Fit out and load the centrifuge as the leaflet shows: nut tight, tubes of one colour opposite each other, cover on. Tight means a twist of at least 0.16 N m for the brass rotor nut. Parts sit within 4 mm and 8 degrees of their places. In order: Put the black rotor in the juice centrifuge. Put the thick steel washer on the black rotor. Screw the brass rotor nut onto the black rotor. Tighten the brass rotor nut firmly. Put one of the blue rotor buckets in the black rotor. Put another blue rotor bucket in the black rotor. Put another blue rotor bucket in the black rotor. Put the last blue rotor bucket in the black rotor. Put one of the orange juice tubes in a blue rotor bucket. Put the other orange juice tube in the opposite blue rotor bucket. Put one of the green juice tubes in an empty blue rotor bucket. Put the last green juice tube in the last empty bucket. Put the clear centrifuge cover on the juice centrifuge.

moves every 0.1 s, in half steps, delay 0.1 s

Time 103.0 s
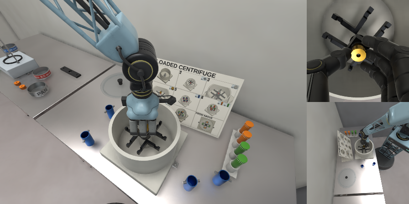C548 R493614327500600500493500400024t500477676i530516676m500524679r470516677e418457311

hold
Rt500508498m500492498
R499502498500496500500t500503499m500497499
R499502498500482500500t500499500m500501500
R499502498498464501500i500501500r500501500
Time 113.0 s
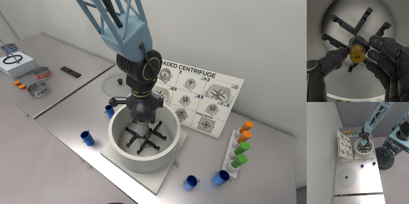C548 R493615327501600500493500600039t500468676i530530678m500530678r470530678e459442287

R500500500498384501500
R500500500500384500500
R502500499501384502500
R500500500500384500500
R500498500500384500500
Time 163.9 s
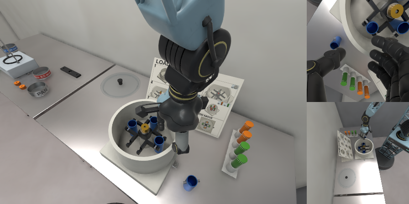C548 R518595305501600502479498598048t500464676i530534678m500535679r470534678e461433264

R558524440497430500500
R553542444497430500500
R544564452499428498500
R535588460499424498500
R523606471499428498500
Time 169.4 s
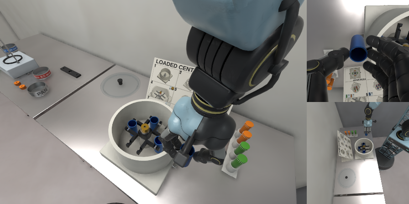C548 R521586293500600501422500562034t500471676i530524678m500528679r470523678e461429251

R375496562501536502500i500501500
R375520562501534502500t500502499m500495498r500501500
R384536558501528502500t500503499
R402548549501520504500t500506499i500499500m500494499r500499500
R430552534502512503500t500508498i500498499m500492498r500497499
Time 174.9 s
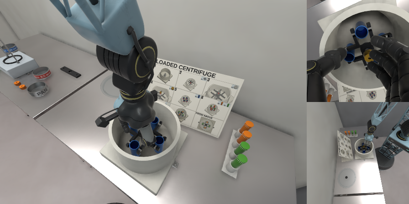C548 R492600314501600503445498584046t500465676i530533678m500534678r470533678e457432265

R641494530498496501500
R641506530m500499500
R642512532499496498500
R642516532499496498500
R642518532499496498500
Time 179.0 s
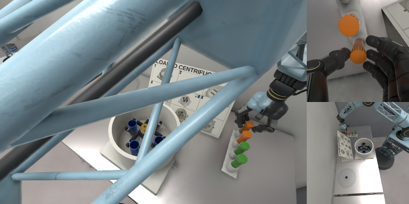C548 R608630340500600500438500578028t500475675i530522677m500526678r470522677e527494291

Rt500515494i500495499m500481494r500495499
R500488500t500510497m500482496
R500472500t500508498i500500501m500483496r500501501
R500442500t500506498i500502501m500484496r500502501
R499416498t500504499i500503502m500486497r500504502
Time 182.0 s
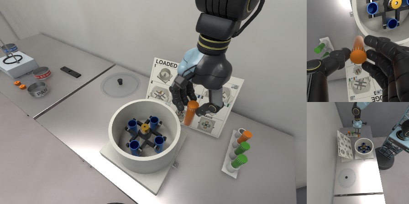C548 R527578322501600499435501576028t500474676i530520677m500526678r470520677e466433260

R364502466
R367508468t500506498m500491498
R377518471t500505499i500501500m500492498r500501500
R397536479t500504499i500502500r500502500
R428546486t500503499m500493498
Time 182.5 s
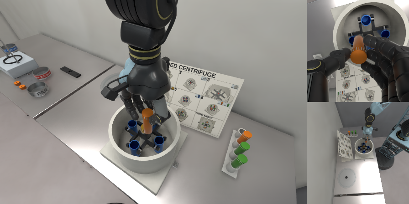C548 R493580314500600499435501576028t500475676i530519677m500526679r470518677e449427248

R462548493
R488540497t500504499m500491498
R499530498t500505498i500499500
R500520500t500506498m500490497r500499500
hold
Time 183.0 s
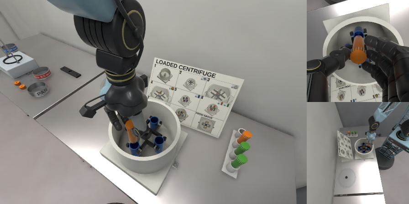C548 R484590312500600499435500576028t500474676i530520677m500526679r470520677e450428253

hold
hold
R501514502
R500526503m500492497
R498530501
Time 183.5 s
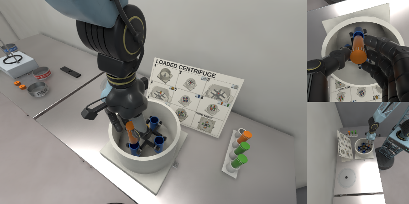C548 R484592312499600499435500576028t500474676i530519677m500526679r470519677e452428255

R500524500
R500524497m500490497
R500526500
R500534500
R499542498
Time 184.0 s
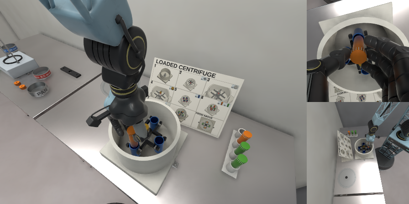C548 R484599312499600499435500576028t500474676i530519677m500526678r470519677e456430261

R499548498
R500552500
R500546500
R500536500
R500524500
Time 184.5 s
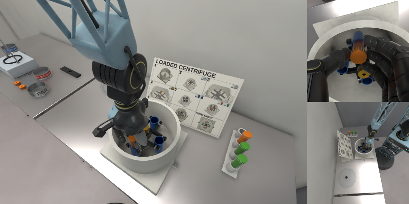C548 R483611312499600499435500576028t500474676i530519677m500526678r470519677e462436272

R500518500
R500510500
hold
hold
hold
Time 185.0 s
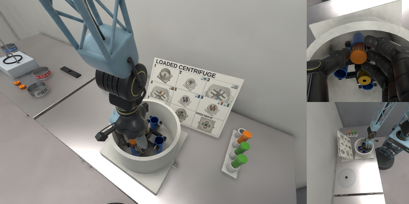C548 R484615312499600499435500576028t500474676i530519677m500526678r470519677e465438276

hold
Rt500503499m500495499
Rt500499500m500499500
Ri500501500m500501500r500501500
Rt500499500
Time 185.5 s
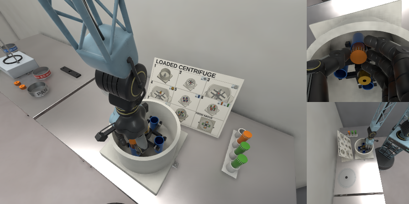C548 R483615312499600499435500576030t500474676i530519677m500527679r470519677e464438276

Rt500499500i500502500m500501500r500502500
Ri500502500m500501500r500502500
Rt500495500i500506500m500505500r500506500
Rt500493500i500509501m500506500r500509501
Rt500494500i500509501r500509501
Rm500501500
Rm500499499
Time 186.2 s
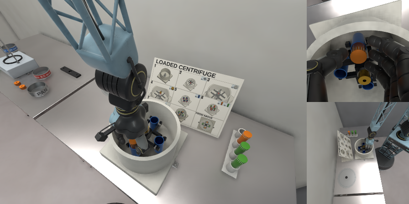C548 R483615312499600499435500576042t500467676i530528678m500533679r470528678e464438276

hold
R500492500i500501500r500501500
R500476500
R507454500t500498500i500503500m500502500r500503500
R518434501
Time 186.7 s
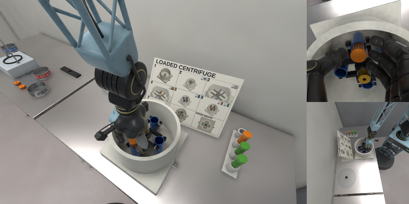C548 R483613312499600499435500576042t500466676i530531678m500532678r470531678e463437274

R548434507
R584450513
R615474517
R629490520
R631500520
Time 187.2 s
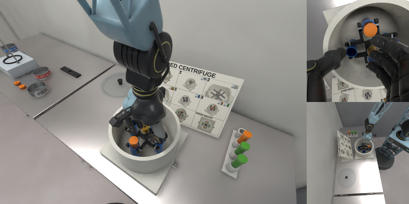C548 R499600314499600500435500576046t500464676i530534678m500534678r470534678e464433264

R633504519
R636504519
R636504519
R635504518
R635504518
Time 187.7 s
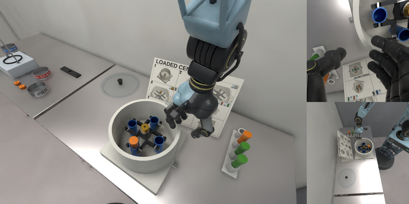C548 R533601319498600499435500576046t500464676i530534678m500534678r470534678e481441270

R634504521
R634504521
R634508521
R632514517
R627524518503500498500
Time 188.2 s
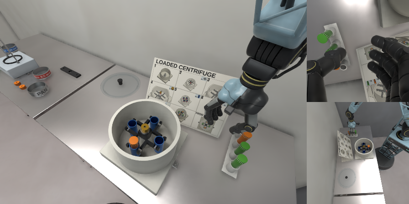C548 R567602324498600499435500576046t500464676i530534678m500534678r470534678e500453274

R625534518
R612546517
R588558512
R556560509
R528550504
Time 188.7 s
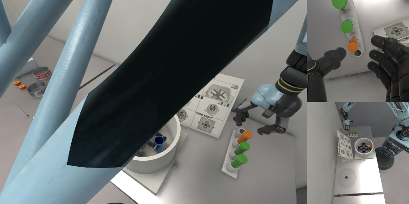C548 R596611327498600500435499576046t500464676i530534678m500534678r470534678e519472278

R510532503
hold
R498502501
hold
hold
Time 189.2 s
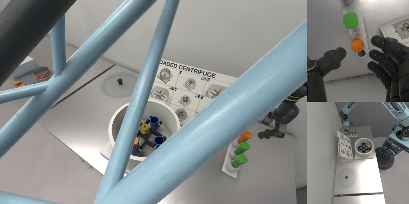C548 R600619328499600500435499576046t500464676i530534678m500534678r470534678e523478280

R500522497e501510512
R500544493499500498500e508522514
R499552496e513526511
R500542497e512522506
R500526497e508514504
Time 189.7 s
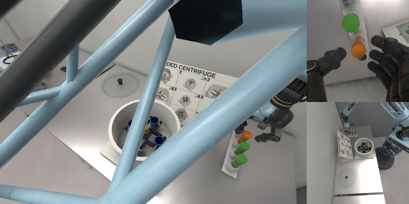C548 R600626327500600499435500576046t500464676i530534678m500534678r470534678e525482282

R499520498e505510504
R500510500
R500504500
hold
Rt500505500i500497500m500497500r500497500
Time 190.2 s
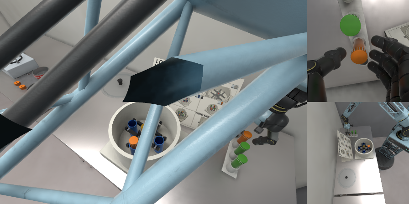C548 R600630327500600500435500576046t500464676i530534678m500534678r470534678e526484282

Rt500508500i500493500m500493500r500493500
Ri500490500m500490500r500490500
Rt500506500i500495500m500495500r500495500
Rt500506500i500495500m500495500r500495500
Rt500506498i500498499m500498499r500498499
Rt500515495i500493498m500492498r500493498
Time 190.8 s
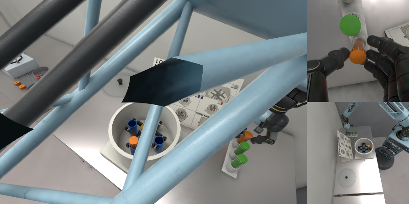C548 R600630327500600500435500576031t500472676i530525678m500526678r470525678e526484282

Rt500523490i500489496m500486495r500489496
Rt500520491i500491497
Rt500516494i500493499m500482495
R499490498t500511496i500498500m500483496r500498500
R499476498t500508498i500501501m500484496r500501501
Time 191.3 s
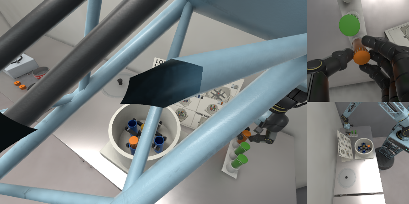C548 R600630327500600500435500576027t500481673i530515675m500531679r470514674e526484282

R499450498t500506499m500485497r500502502
R500422500t500504499i500503501m500486497r500503501
R500412500t500503499i500504501m500487497r500503501
R500422500t500502499i500505501m500489497r500504501
R499450498t500501500i500504502m500491498r500504502
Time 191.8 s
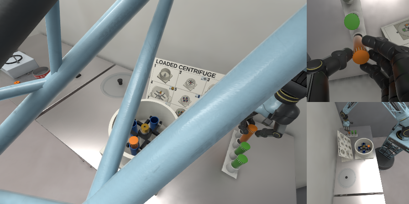C548 R600616327500600500435500576028t500478675i530516676m500529679r470517676e522476280

R500476500t500501500i500503501r500503501
Rt500503499m500488497
Rm500489497
Ri500499500r500499500
R496498501500498500500t500505498
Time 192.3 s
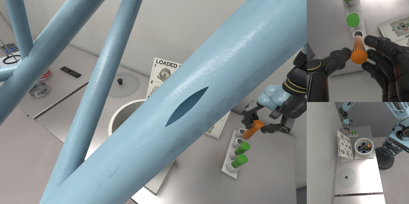C548 R600610327500600500435500576028t500475676i530520677m500527679r470520677e520473278

R478490504t500506498
R455478506500496500500
R421462511500492500500
R398450513500486500500
R383442516500482500500
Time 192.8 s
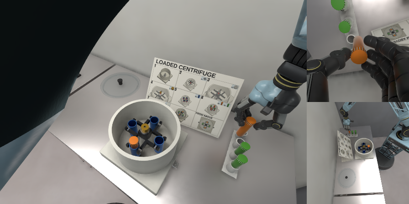C548 R589605328500600500431500573028t500475676i530519677m500527679r470519677e514467278

R379440514500480503500
R377442516500478503500
R376444517500478503500t500505499
R376444517500476503500
R375444515500476503500
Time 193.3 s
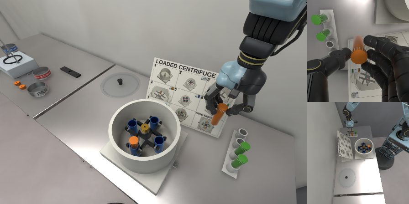C548 R558591333500600500419500559028t500475676i530519677m500527679r470519677e495449273

R372446515498476504500
R370452516498478504500t500505499m500492498r500501500
R369458517500478503500t500504499i500501500
R370468516500480503500
R373484516498482501500m500493498
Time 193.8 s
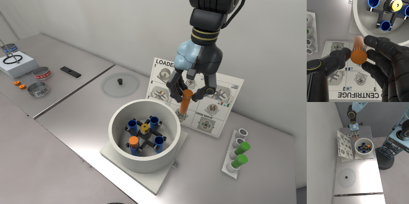C548 R526579337499600500409499542028t500475676i530520677m500527679r470520677e475437265

R383506516498484501500
R411536514500490503500m500492498
R444556509500494503500m500491498
R474558505
R490548503
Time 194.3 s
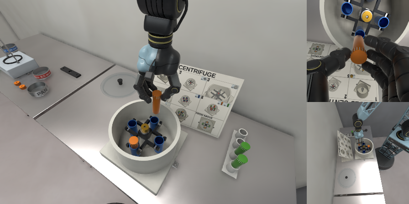C548 R504585340499600499405499533028t500475676i530520677m500527679r470520677e466434266

R497532500m500493498
R502520499
R503510500
hold
hold
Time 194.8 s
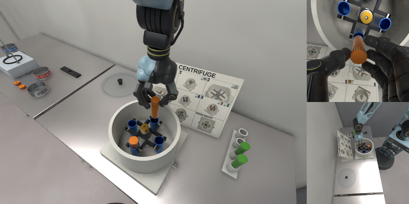C548 R503592340498600499405499533028t500475676i530520677m500527679r470520677e470437271

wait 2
R498512501
R498524504
R498530504499500498500
R498526501
R499524498
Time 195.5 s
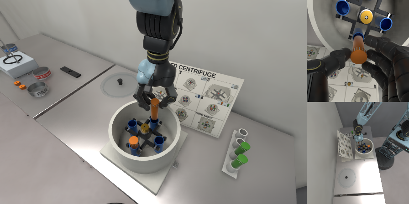C548 R503596341499600499405499533028t500475676i530520677m500527679r470520677e471439273

R500526500
R501534502
R500542500
R499548498
R499550498
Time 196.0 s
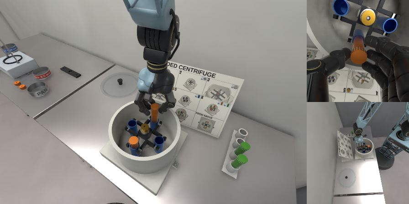C548 R503604341499600499405500533028t500475676i530520677m500527679r470520677e474442278

R500544500
R502536499
R502526499
R499520498
R500510500
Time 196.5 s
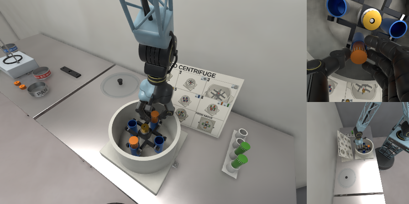C548 R503614340499600499405500533028t500475676i530520677m500527679r470520677e479447285

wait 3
Rt500502499m500496499
Rt500499500m500499500
Ri500501500m500501500r500501500
Rt500499500
Rt500499500i500502500m500501500r500502500
Rt500498500i500502500m500501500r500502500
Rt500495500i500506500m500505500r500506500
